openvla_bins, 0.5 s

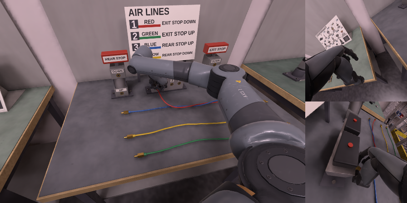R 26 -67 753, -18 64 74, 97 22 4, 2, tips 16 32 107, 25 57 109, 6 45 63, -14 43 56. L -512 190 284, 0 74 67, 47 59 -65, 38, tips 17 -9 123, 27 -84 125, 6 -44 75, -13 -40 67. Base. Head -28 42. Camera 495, 0 -74 -67

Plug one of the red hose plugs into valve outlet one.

127 126 130 128 128 128 0 128 129 128 128 127 128 128 128 128 128 128 128 128 128 128 128 128 128 102 128 128 128 128 128 128 128 128 128 128 128 128 128 128 128 128 128
